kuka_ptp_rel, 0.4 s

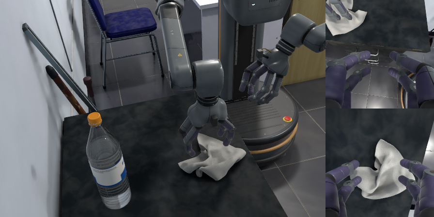R joints -66 138 35 49 -52 80 78, 727 -464 54, -8 -1 -100, -9 100 0, 95, tips 22 -57 176, 22 57 176, -22 57 176, -22 -57 176. L joints 80 17 -83 83 -87 60 -113, 570 -247 80, 5 -58 -81, -100 -9 0, 44, tips 22 32 176, 22 -31 176, -22 -31 176, -22 31 176. Torso joints 429. Camera 1479 -692 817, -78 11 -62, 21 97 -10

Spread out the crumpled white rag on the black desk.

R: PTP_REL {A1 -0.10, A2 2.26, A3 -7.10, A4 0.47, A5 6.45, A6 -4.27, A7 -1.55}
R: GRIP(95.9)
L: PTP_REL {A1 0.08, A2 0.03, A3 0.05, A4 0.07, A5 0.03, A6 0.06, A7 0.06}
L: GRIP(44.3)
SET_torso({t1 -1.0})
